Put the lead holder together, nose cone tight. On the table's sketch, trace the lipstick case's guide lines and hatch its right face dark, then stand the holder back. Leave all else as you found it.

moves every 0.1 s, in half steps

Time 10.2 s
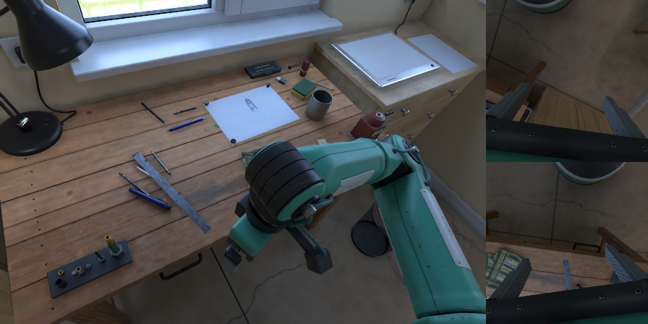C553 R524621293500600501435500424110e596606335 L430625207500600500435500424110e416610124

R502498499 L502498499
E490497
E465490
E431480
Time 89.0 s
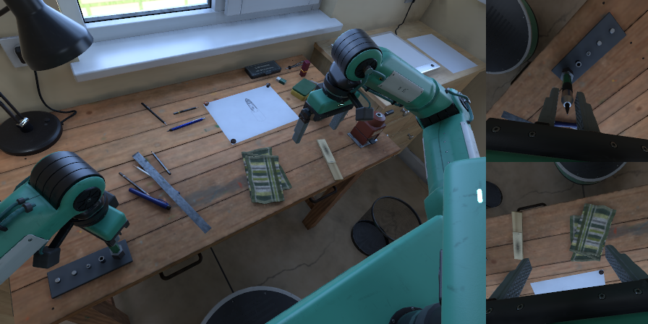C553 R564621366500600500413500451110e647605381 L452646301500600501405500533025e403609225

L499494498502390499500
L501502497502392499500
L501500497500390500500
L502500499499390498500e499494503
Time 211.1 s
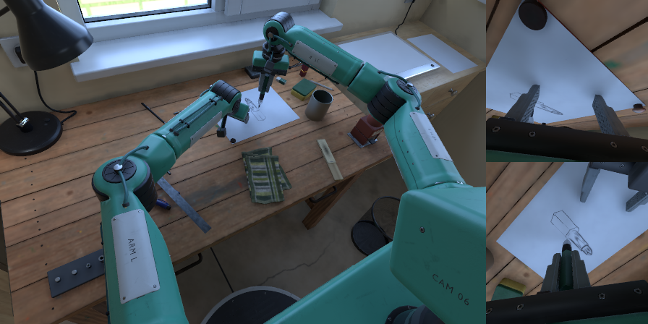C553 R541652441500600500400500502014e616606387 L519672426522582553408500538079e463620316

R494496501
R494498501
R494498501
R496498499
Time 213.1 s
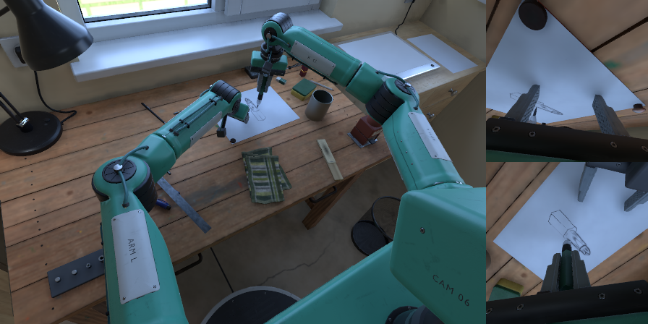C553 R540653441500600501400500502014e615606387 L519672426522582553408500538079e463620316

hold
hold
R503502496
hold
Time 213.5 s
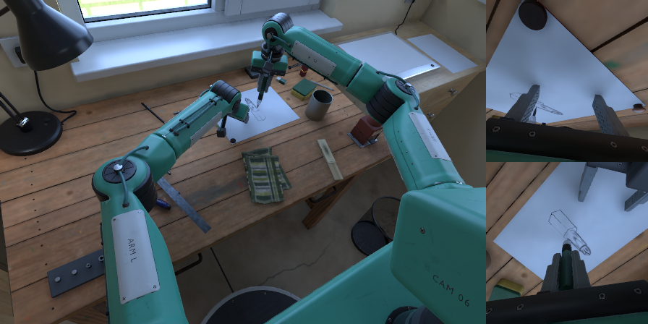C553 R540653441500600501400500502014e615607387 L519672426522582553408500538079e463620316

R503502496
R503502496
R503502496
R503502496
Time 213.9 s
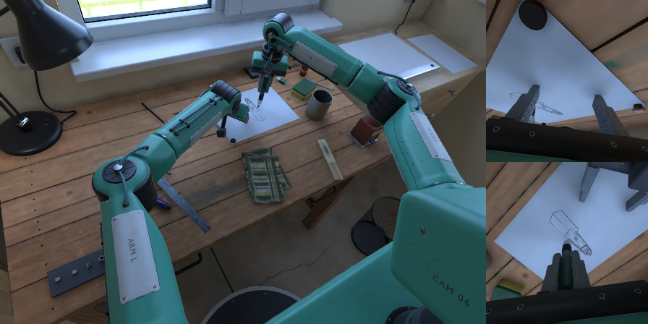C553 R540653441500600501400500502014e616607387 L519672426522582553408500538079e463620316

R503502496
hold
R503502494
hold
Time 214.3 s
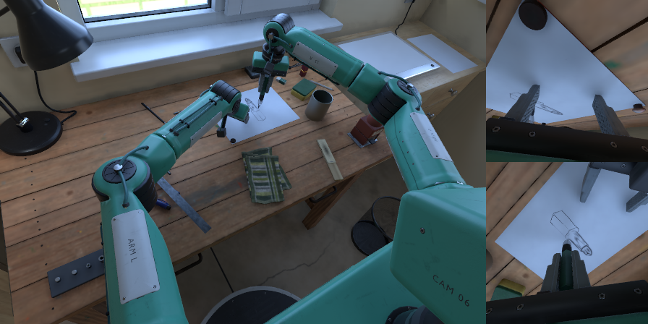C553 R541653440500600501400500502014e617607387 L519672426522582552408500538079e463620316

R503502494
hold
R503502494
R503500492
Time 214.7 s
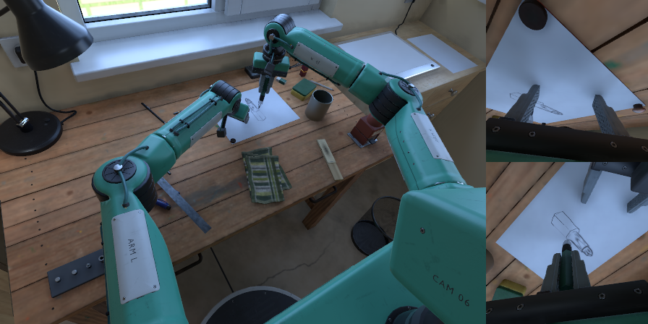C553 R541653440500600501400500502014e618607387 L519672426522582552408500538079e463620316

R503500492
R501502492
R501500494
R501500494
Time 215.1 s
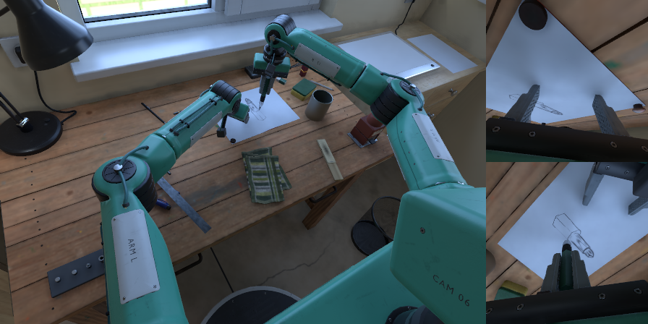C553 R542653439500600501400500502014e618607387 L519672426522582552408500538079e463620316

R503500494
hold
R501500496
hold
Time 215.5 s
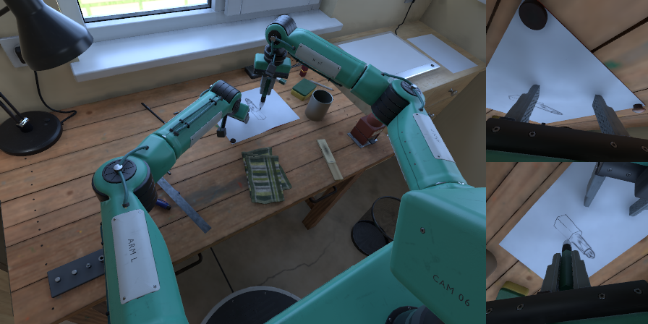C553 R542653438500600501400500502014e619607387 L519672426522582552408500539079e463620316

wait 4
R500500498
hold
R501500496
R503500494
R503500494
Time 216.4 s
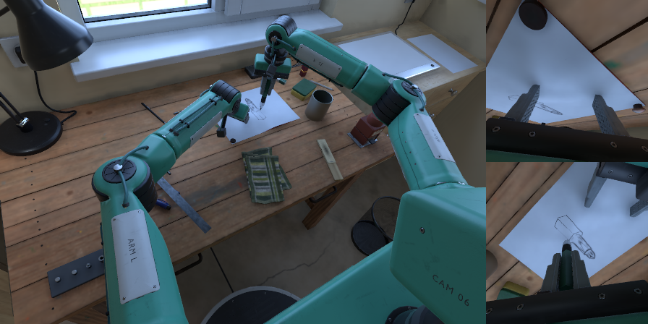C553 R542653438500600501400500502014e620607387 L519672426522582552408500539079e463620316

hold
R501500496
R501500494
R503500494
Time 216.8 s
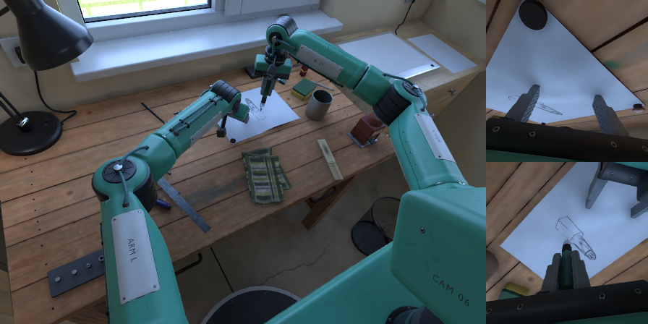C553 R543653437500600501400500502014e620607387 L519672426522582552408500539079e463620316

R503500494
R503500494
R501500494
R501500494
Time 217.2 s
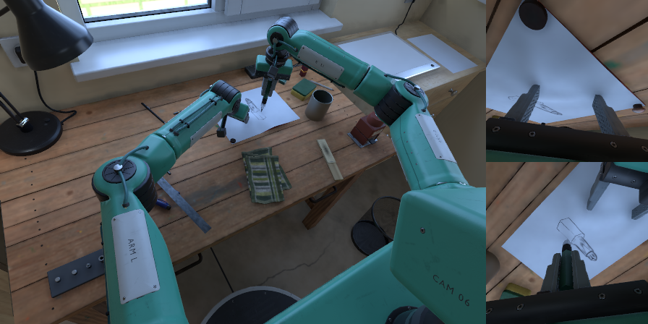C553 R543653436500600501400500502014e621607387 L519672426522582552408500539079e463620316

R501500494
R503500494
hold
R501500494
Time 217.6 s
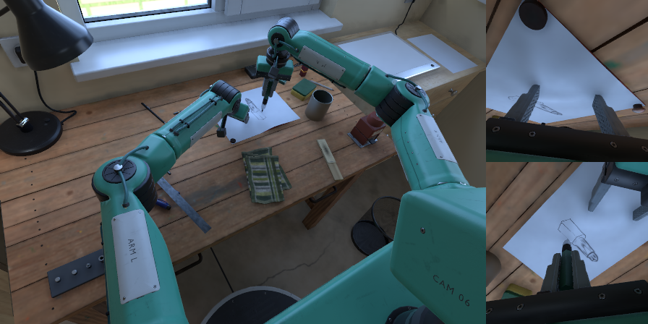C553 R544653436500600501400500502014e622607386 L519672426522582552408500539079e463620316

R501500494
hold
hold
R500500498
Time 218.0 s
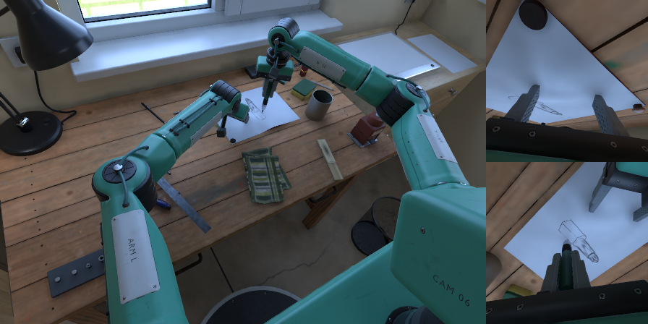C553 R544653435500600501400500502014e623607386 L519672426522582552408500539079e463620316

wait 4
R501498496
hold
hold
R501500496
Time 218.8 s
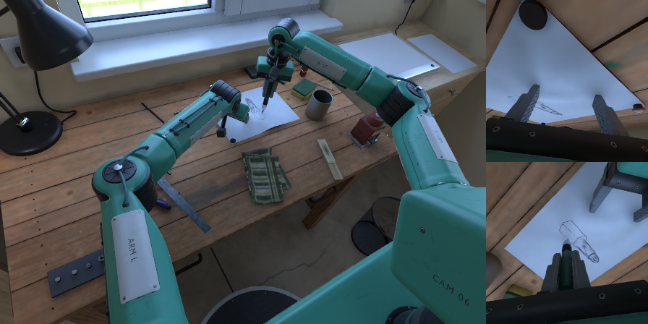C553 R544653435500600501400500502014e623607386 L519672426522582552408500539079e463620316

hold
R501498494
R501498494
R501498494
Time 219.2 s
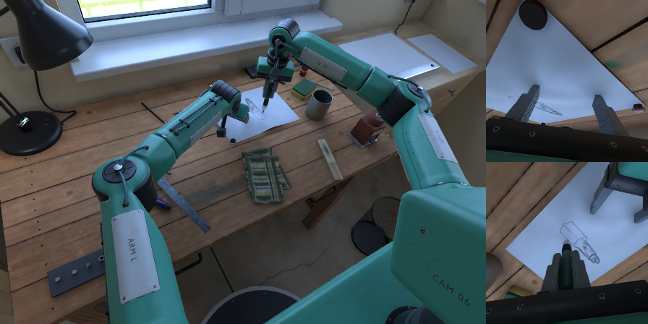C553 R544653434500600501400500502014e624607386 L519672426522582552408500539079e463620316

R501498494
R501500494
R503500494
hold
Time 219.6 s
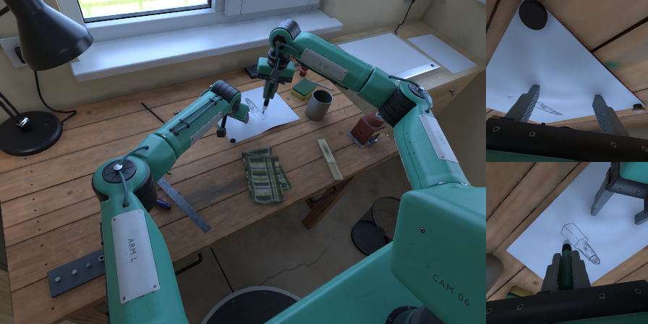C553 R545653434500600501400500502014e625607386 L519672426522582552408500539079e463620316

R503500496
R501500494
R501500494
R501500494
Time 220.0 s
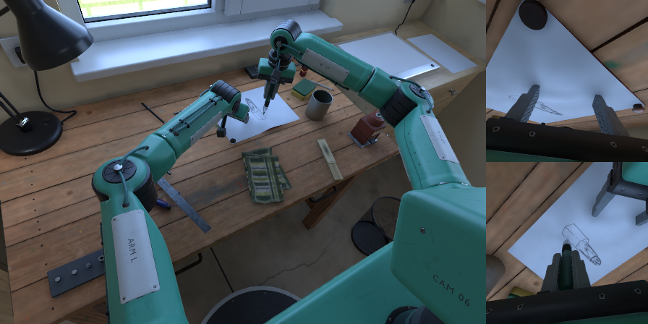C553 R545653433500600501400500502014e625607386 L519672426522582552408500539079e463620316

R501498494
R501500494
R501500494
R503500494
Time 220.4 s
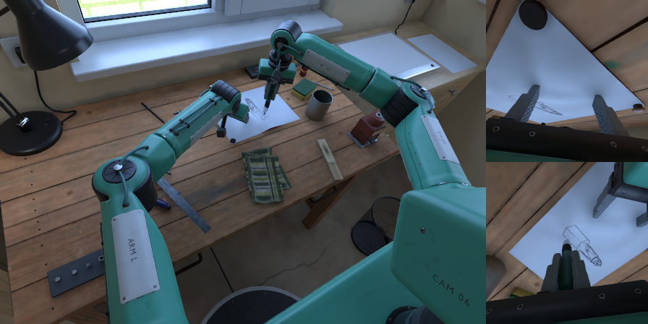C553 R546653432500600501400500502014e626608386 L519672426522582552408500539079e463620316

R503498494
hold
R501500496
R501500494
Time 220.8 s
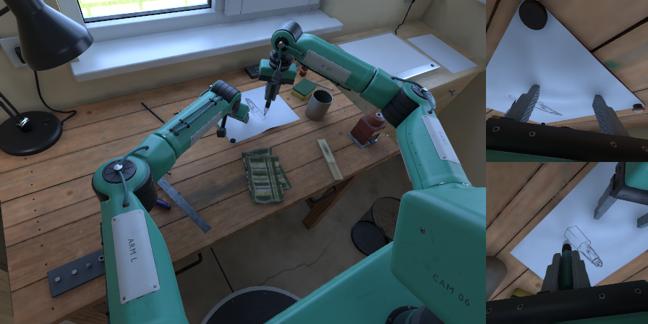C553 R546653432500600501400500502014e627608386 L519672426522582552408500539079e463620316

R503500492
R503500492
hold
R501500496
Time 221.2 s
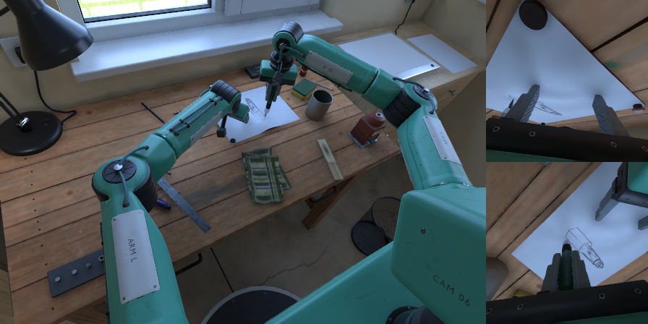C553 R547653431500600501400500502014e628608386 L519672426522582552408500539079e463620316

hold
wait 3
R498500500
hold
R498500502
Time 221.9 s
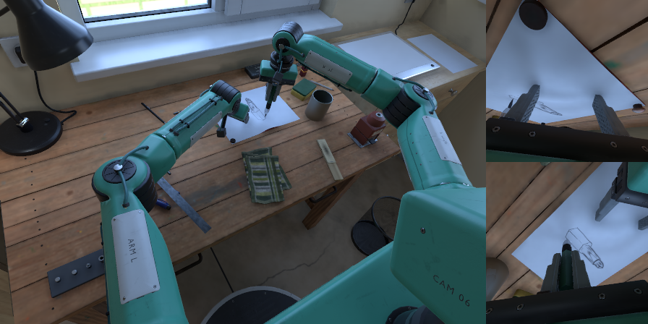C553 R547653431500600501400500502014e627608386 L519672426522582552408500539079e463620316

hold
R498500500
hold
R498498498
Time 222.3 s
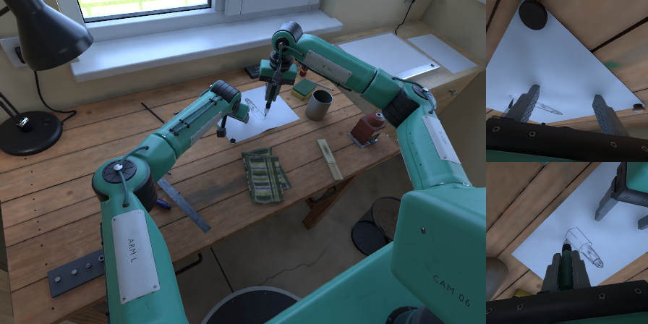C553 R546653431501600500400501502014e627608386 L519672426522582552408500539079e463620316

R500496498
R500494500
R498492500
R498492498
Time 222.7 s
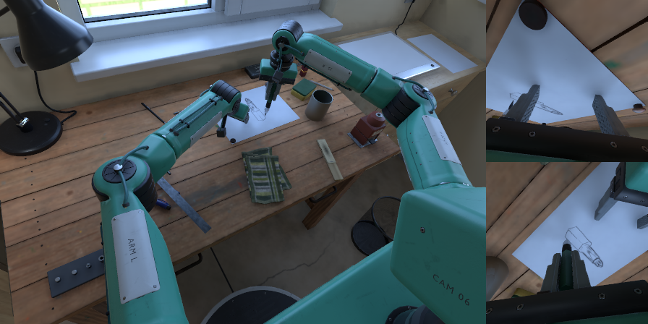C553 R546652431500600500400500502014e627607386 L519672426522582552408500539079e463620316

R498492498
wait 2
R500498498
hold
R498498498
R494498501
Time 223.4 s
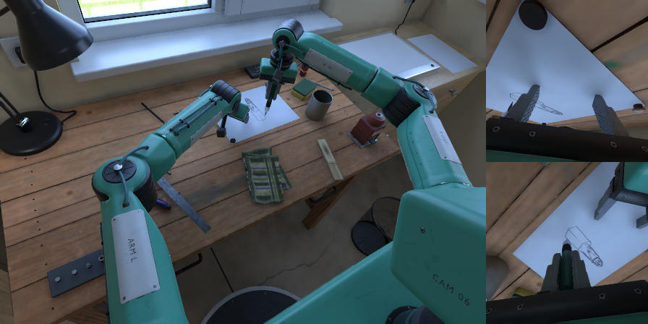C553 R546652431500600501400500502014e627607386 L519672426522582552408500539079e463620316

R489498504
R485496508
R480496511
R480498511
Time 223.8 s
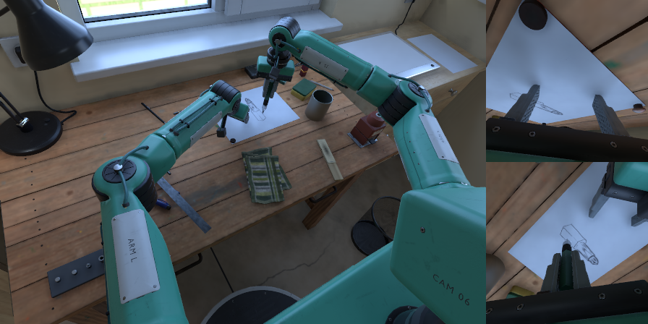C553 R543651433500600500400500502014e623607386 L519672426522582552408500538079e463620316

R480498511
R480498509
R480500509
R485504506
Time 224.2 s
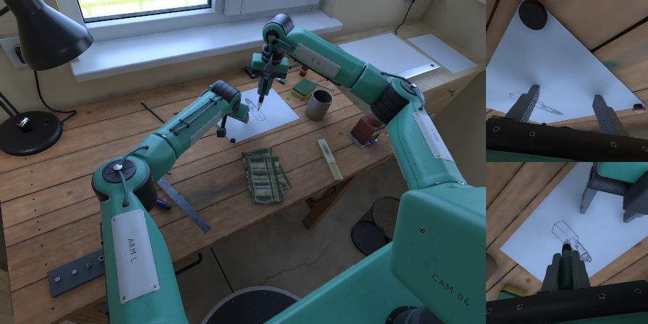C553 R539652436500600500400500502014e618606387 L519672426522582552408500538079e463620316

R492504501
R498502500
hold
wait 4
R498500498
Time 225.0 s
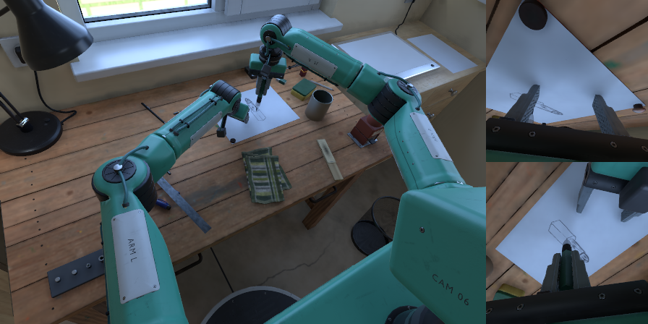C553 R538652436500600501400500502014e617607387 L519672426522582552408500538079e463620316

hold
R500500498
R500500498
R500502498
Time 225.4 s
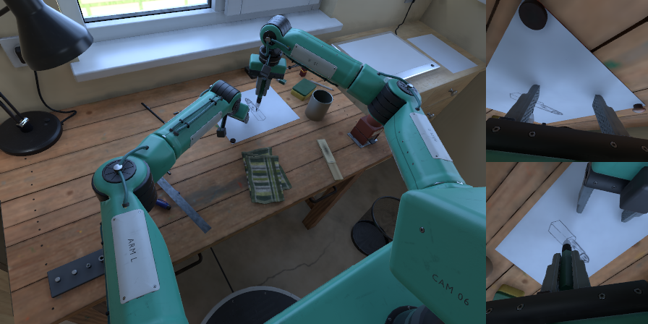C553 R538653436500600501400500502014e617607387 L519672426522582552408500538079e463620316

hold
R498500498
hold
hold
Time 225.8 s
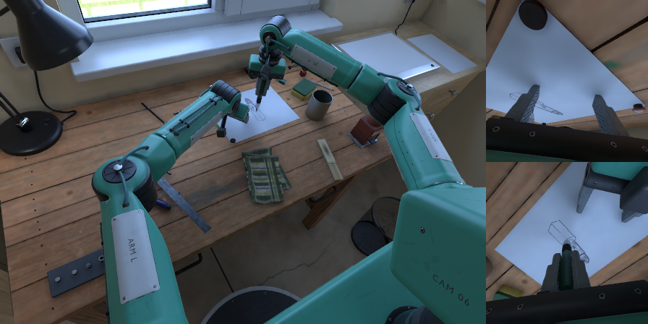C553 R538653436500600501400500502014e617607387 L519672426522582552408500538079e463620316

hold
R501500496
R501500494
R501502494
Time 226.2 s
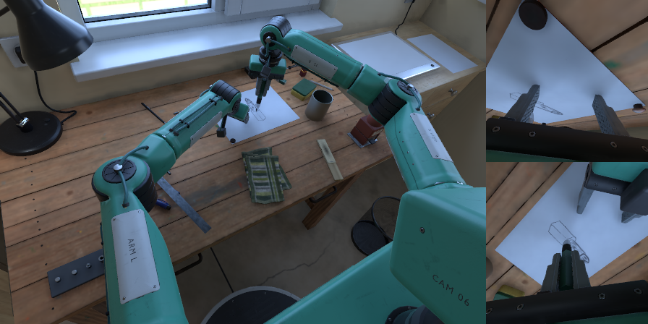C553 R538653436500600501400500502014e617607387 L519672426522582552408500538079e463620316

R503502494
R503502494
R503502494
R503500494
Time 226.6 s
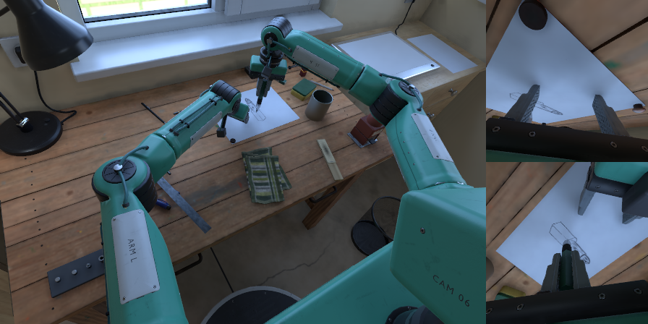C553 R539653435500600501400500502014e618607387 L519672426522582552408500538079e463620316

R503500494
R503500494
R503500494
R503500494
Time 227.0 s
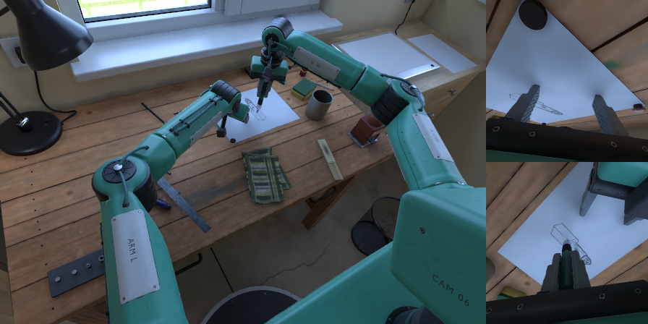C553 R539653434500600501400500502014e619607387 L519672426522582552408500538079e463620316

R501500494
R501500494
hold
R501500496
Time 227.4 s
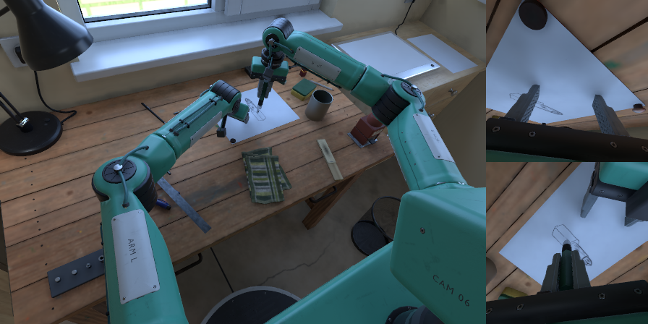C553 R540653434500600501400500502014e620607387 L519672426522582552408500538079e463620316

hold
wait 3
R500500498
R503500496
R503500494
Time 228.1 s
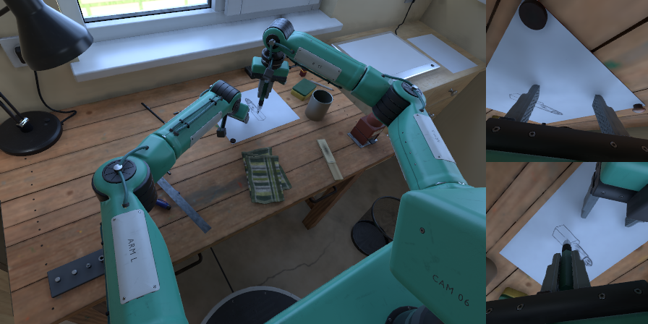C553 R540653433500600501400500502014e620607387 L519672426522582552408500539079e463620316

R503500494
R503500494
hold
R503500494
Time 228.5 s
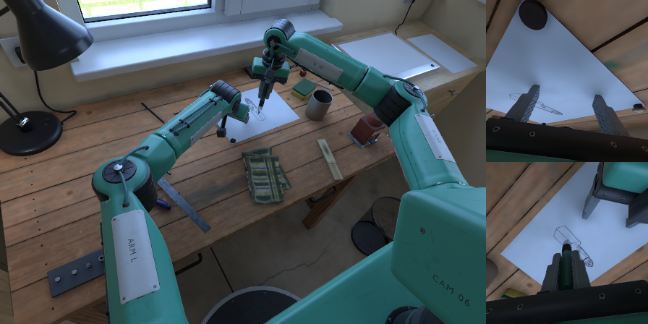C553 R541653433500600501400500502014e621607387 L519672426522582552408500539079e463620316

hold
R503500494
R501500494
R501500494
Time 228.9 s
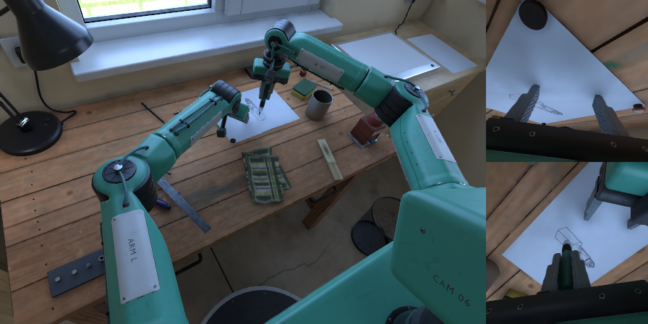C553 R541653432500600501400500502014e622608386 L519672426522582552408500539079e463620316

R503500494
R503500494
R501500494
hold
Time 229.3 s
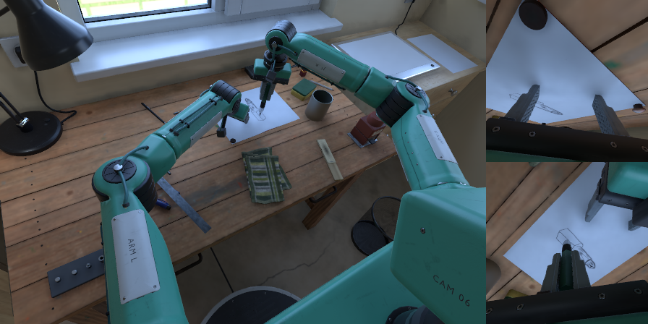C553 R542653431500600501400500502014e623608386 L519672426522582552408500539079e463620316

hold
hold
hold
hold
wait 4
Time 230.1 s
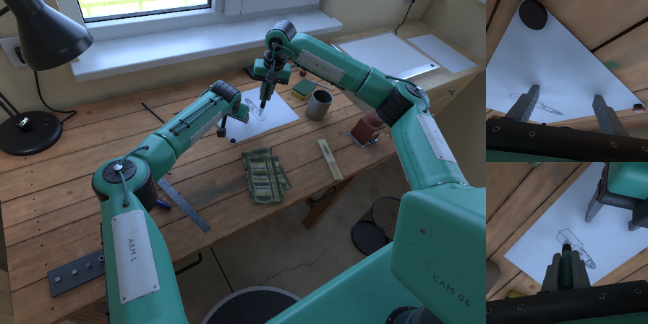C553 R542653431500600501400500502014e623608386 L519672426522582552408500539079e463620316

hold
hold
hold
hold
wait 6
